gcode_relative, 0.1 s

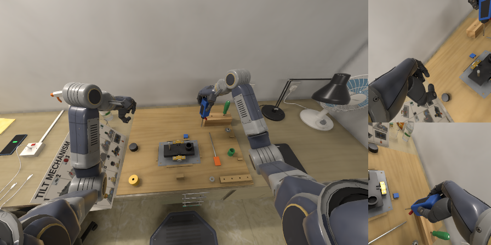R 608 -153 292, 6 -6 -100, 75 66 0, 32, tips 31 24 123, 19 73 125, 3 69 125, -12 64 121, -28 68 109. L 525 200 325, 0 0 -100, -96 28 0, 11, tips 18 -29 107, 17 -65 108, 7 -44 74, -10 -40 66, -22 -39 59. Base. Head -4 50. Camera 112 -6 761, 64 -5 -77, -7 -100 0

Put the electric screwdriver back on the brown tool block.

T1 G91 G1 X13.7 Y-11.0 Z-0.9 A-0.4 B0.2 C-3.7 S17.1
T2 G91 G1 X0.0 Y0.0 Z0.0 A0.0 B0.0 C0.0 S10.5
